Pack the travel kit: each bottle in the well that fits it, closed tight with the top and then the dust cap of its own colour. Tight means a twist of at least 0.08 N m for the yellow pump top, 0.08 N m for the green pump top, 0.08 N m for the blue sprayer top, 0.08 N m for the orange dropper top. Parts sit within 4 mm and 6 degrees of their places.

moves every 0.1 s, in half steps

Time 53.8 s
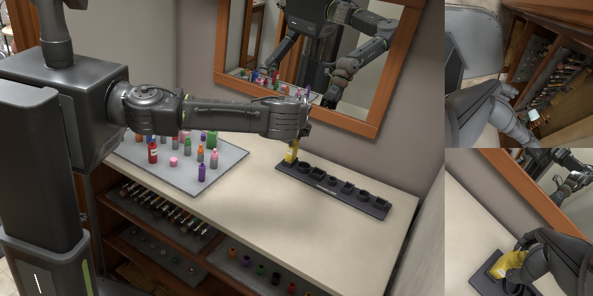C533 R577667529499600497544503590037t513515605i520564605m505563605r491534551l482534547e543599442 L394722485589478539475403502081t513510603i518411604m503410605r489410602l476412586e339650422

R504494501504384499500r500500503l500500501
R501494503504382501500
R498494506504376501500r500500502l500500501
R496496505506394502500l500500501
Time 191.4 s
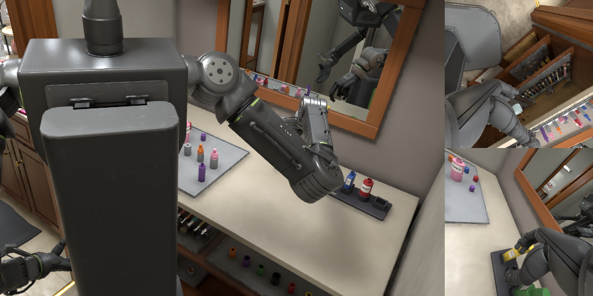C533 R568657511503600501491500600041t513513604i520566605m505566605r491534555l482533550e563618415 L420696426550478584478403487081t513510603i518411604m503410605r489410602l476412586e411624343

R357506547499468502500
R357504549499466502500
R354502550499466502500
R356498551499466502500
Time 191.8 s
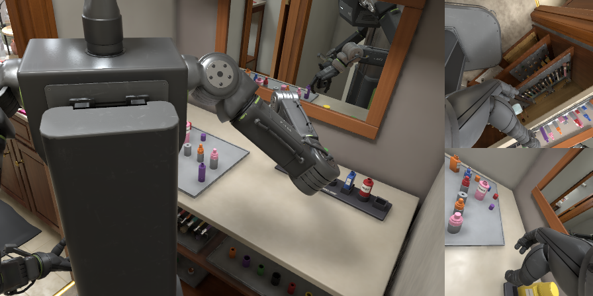C533 R545658519502600500474500596041t513513604i520566605m505566605r491534556l482533550e564620424 L420696426550478584478403487081t513510603i518411604m503410605r489410602l476412586e411624343

R358496550499466502500
R361498548501466503500
R363502547501466503500
R363504549501468503500
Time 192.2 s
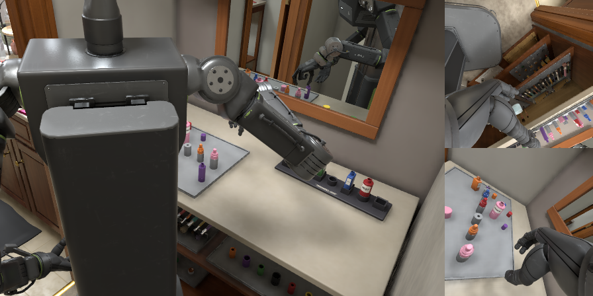C533 R525658526502600500458501591041t513513604i520566605m505566605r491534556l482533550e563621439 L420696426550478584478403487081t513510603i518411604m503410605r489410602l476412586e411624343

R360504550499468502500
R358504551499466502500
R355504548501466503500
R355502546501466503500
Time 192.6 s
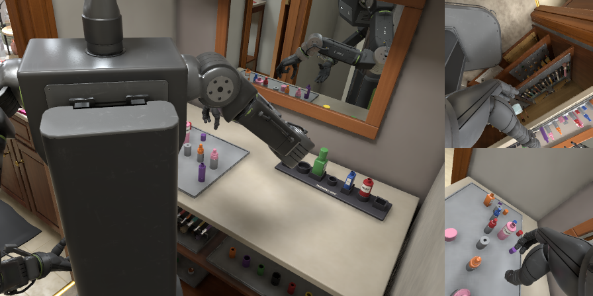C533 R500659535501600500441501581041t513513604i520566605m505566605r491534556l482533550e555625456 L420696426550478584478403488081t513510603i518411604m503410605r489410602l476412586e411624343

R354502544501468503500
R355502542501468503500
R355504540501472503500
R361512540502480501500
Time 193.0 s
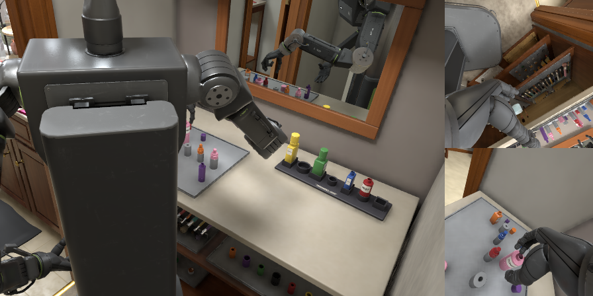C533 R480660541501600500429501571041t513513604i520566605m505566605r491534556l482533550e540629470 L420696426550478584478403488081t513510603i518411604m503410605r489410602l476412586e411624343

R372522541502488501500
R399542533
R430554524
R461548511
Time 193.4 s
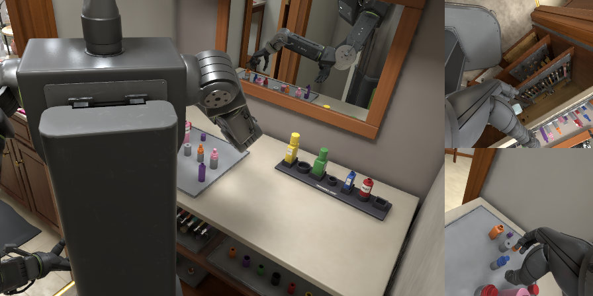C533 R459666548500600499424501565041t513513604i520566605m505566605r491534556l482533550e524632478 L420696426550478584478403488081t513510603i518411604m503410605r489410602l476412586e411624343

hold
hold
hold
hold
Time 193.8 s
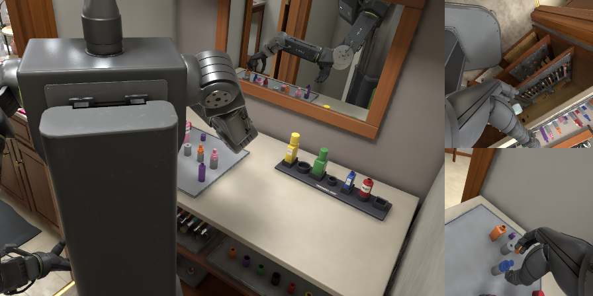C533 R457669549500600500424500565041t513513604i520566605m505566605r491534556l482533550e522632478 L420696426550478584478403488081t513510603i518411604m503410605r489410602l476412586e411624343

hold
hold
hold
R503498499
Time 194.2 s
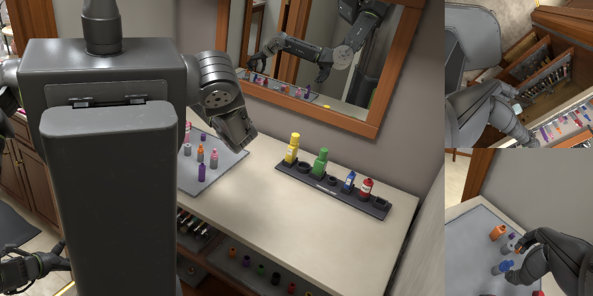C533 R457669549500600500424500565041t513513604i520566605m505566605r491534556l482533550e522633478 L420696426550478584478403488081t513510603i518411604m503410605r489410602l476412586e411624343

hold
hold
R501500498
hold
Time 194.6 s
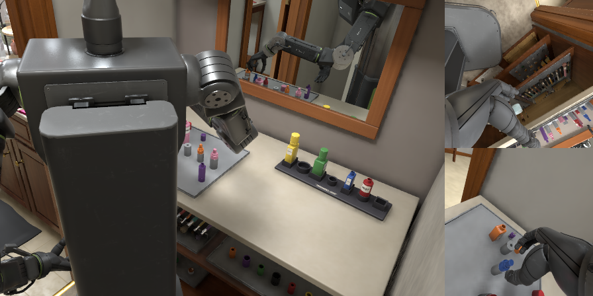C533 R457669549500600500424500565041t513513604i520566605m505566605r491534556l482533550e522632478 L420696426550478584478403488081t513510603i518411604m503410605r489410602l476412586e411624343

hold
R500508500t500502500i500499500m500499500
R500518500t500507499i500497500m500497499r500500499l501500499
R499534502t500502500i500499500m500499500r501500500
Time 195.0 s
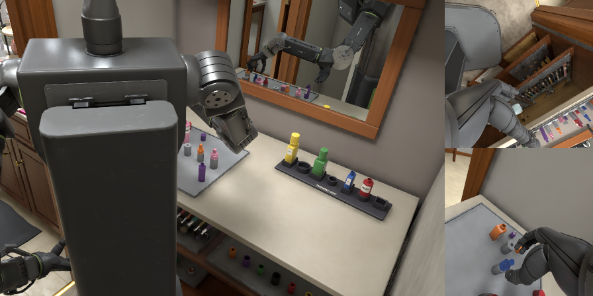C533 R457670549500600500424500565037t513515604i520565605m505564605r491534555l482533550e522633477 L420696426550478584478403487081t513510603i518411604m503410605r489410602l476412586e411624343

R499542502t500506500i500497500m500497500r500500499
R499546502t500499500i500499500m501500500r500500501
R500540500l500500501
R501526498m500501500
